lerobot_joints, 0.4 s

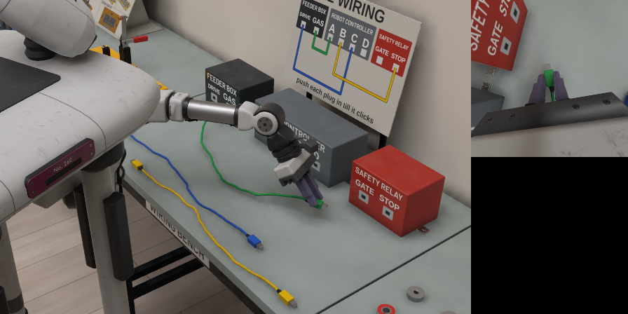R joints -35 86 90 112 86 57 13, 678 -294 59, 2 -58 -82, -100 -4 0, 17. Torso joints 597. Base. Camera -581 -849 1049, 72 44 -54, 53 -85 0
{"j1.pos": -34.9, "j2.pos": 86.0, "j3.pos": 89.8, "j4.pos": 111.5, "j5.pos": 86.0, "j6.pos": 57.1, "j7.pos": 13.2, "grip.pos": 15, "t1.pos": 597.4, "forward.pos": 0.0, "left.pos": 0.0, "turn_left.pos": 0.0}

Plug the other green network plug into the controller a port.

{"j1.pos": -45.5, "j2.pos": 89.2, "j3.pos": 88.7, "j4.pos": 115.7, "j5.pos": 89.7, "j6.pos": 56.2, "j7.pos": 0.9, "grip.pos": 0, "t1.pos": 597.4, "forward.pos": 0.3, "left.pos": 0.0, "turn_left.pos": 0.0}
